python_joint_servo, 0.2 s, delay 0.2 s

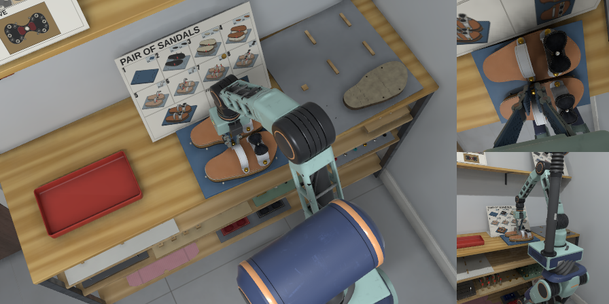R joints -5 22 3 114 -2 44 10, 460 55 76, 0 0 -100, -3 -100 0, 12. Torso joints 304. Base. Camera -124 277 1428, 38 -13 -92, -44 -90 -5
arm.servo_j([-0.083, 0.376, 0.051, 1.989, -0.026, 0.776, 0.181])
arm.gripper.move(0.012)
torso.move(0.304)
base.move(0.000, 0.000, 0.000)

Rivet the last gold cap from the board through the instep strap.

arm.servo_j([-0.083, 0.370, 0.051, 1.999, -0.026, 0.772, 0.181])
arm.gripper.move(0.007)
